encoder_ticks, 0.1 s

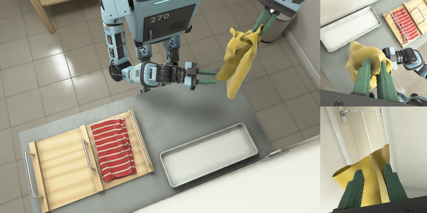R joints 39 11 -28 114 -118 46 -22, 472 44 288, 42 91 2, -91 42 0, 32. L joints 120 16 -41 62 88 -115 12, 486 116 591, 29 -46 -84, -70 -70 14, 11. Torso joints 513. Base. Camera 827 -370 1205, -32 16 -94, 35 93 4
2490,2169,1725,3345,709,2572,1794,32,3417,2233,1582,2753,3048,740,2185,11,513,0,0,2048

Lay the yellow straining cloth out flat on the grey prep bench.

2515,2155,1707,3300,739,2568,1761,33,3417,2233,1582,2753,3049,740,2185,8,513,0,0,2048
